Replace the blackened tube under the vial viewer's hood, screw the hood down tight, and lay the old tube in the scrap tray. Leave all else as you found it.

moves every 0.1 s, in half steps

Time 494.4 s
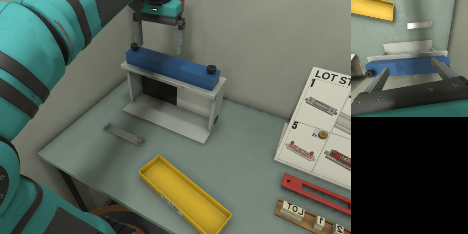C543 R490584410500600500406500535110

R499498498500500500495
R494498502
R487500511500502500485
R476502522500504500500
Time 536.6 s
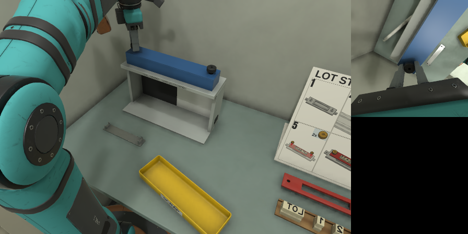C543 R468596435500600501537500407027

R501498498498388499500
R501498498498424499500
R501498499500460500500
hold
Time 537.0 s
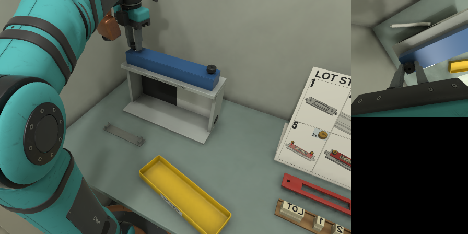C543 R468596435500600500577500436027

hold
hold
R500496497
R500494497
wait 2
R500498497500500500515
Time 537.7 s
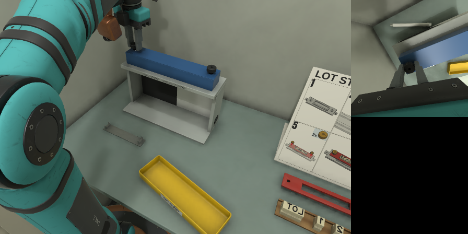C543 R468596435500600500578500438027

hold
hold
hold
hold
R499498498500508500500
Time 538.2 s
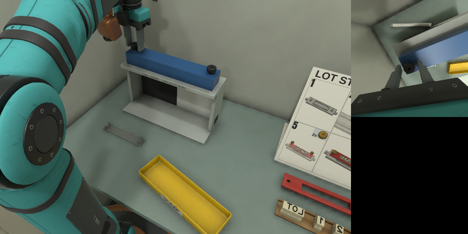C543 R468596435500600500578500438042

R499498498500542500500
R499498498500578500500
R500498497500606500500
R500498497500616500500
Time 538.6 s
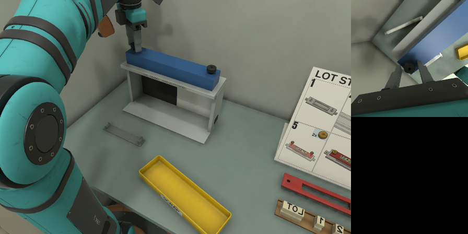C543 R468596435500600500545500411042

R501498498502620501500
R501498498502620501500
R500498498502620500500
R500498498502620500500
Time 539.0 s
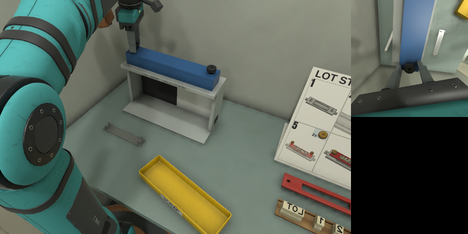C543 R468596435500600501478501402042

R500498498500620500500
R499498498500620500500
R499498498500620500500
R499498498502618499500
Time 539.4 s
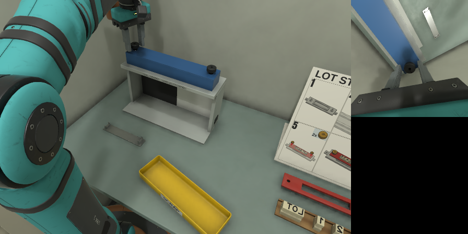C543 R468596435500600500421501439042

R500498497501618499500
R499498497501620498500
R499498497500620500500
R499498498502620500500
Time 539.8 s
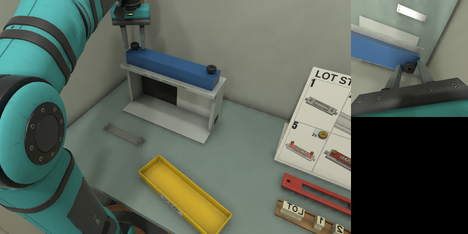C543 R468596435501600500400501503042

R500498498502620500500
R500498496502616500500
R501498498500584500500
R501498497500548500500
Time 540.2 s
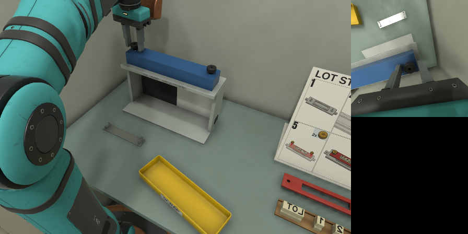C543 R468596435501600500419501559042

hold
hold
hold
hold
R499498498500498500493
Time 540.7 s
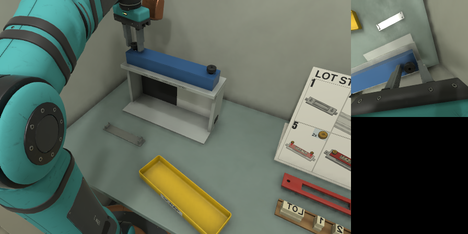C543 R468596435501600500422501562042

hold
R499498498500500500500
R500498497500500500493
hold
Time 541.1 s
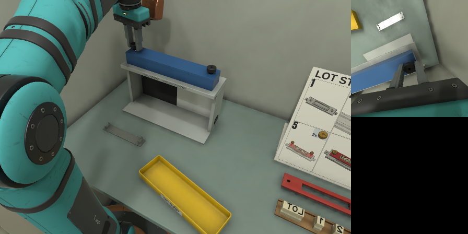C543 R468596435501600500422501562028

R500498497500500500493
hold
R500498497500500500493
R500498497500500500504
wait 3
R500498497500482500500
R500496497500446500500
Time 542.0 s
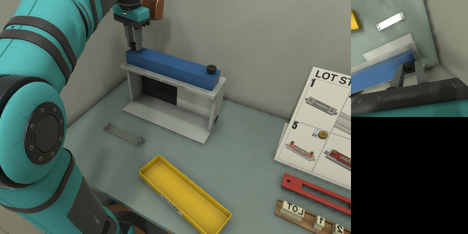C543 R468596435501600500420501560027

R500496497500412500500
R501496497500390500500
R499496498500382500500
R499496498500380500500
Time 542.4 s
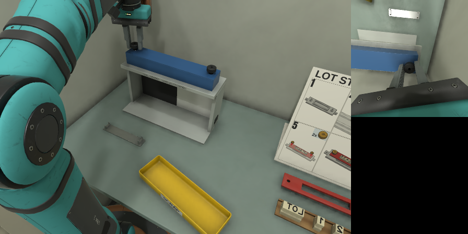C543 R468596435501600500400501509027

R500496498500378500500
R500496498500378500500
R501496498500378500500
R499496497500380500500
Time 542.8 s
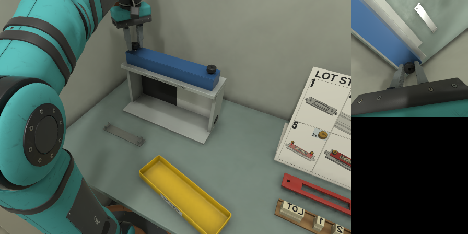C543 R468596435501600501418501443027

R500496497500380500500
R500496497499380499500
R500496497499378498500
R499496498499378498500
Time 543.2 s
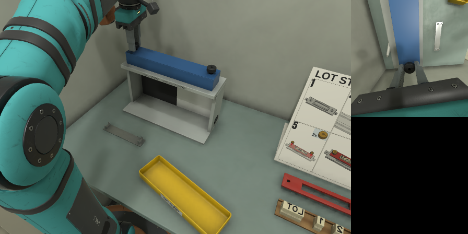C543 R468596435500600501473501404027

R499496498500378500500
R500496498500378500500
R500496498500380500500
R501496498500380500500
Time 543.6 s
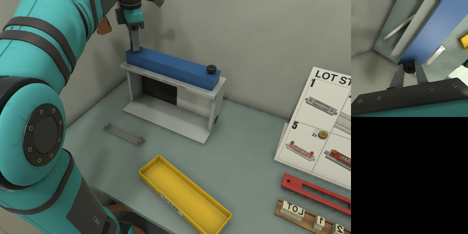C543 R468596435500600501542501409027

R499496497500396500500
R499496497500432500500
hold
hold
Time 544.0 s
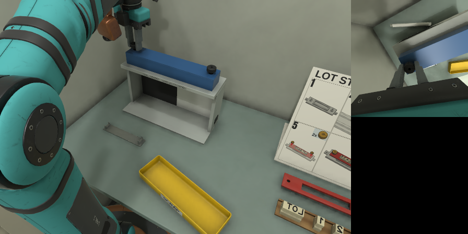C543 R468596435499600501578501437027

hold
hold
hold
R500494497
hold
hold
hold
hold
R500492497
hold
hold
R500498497
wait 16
R500498497500500500515
hold
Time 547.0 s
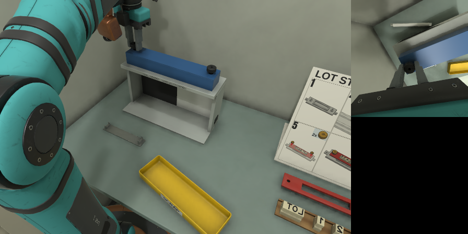C543 R468596435499600501578501438036

hold
hold
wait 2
R499498498500520500500
R499498498500558500500
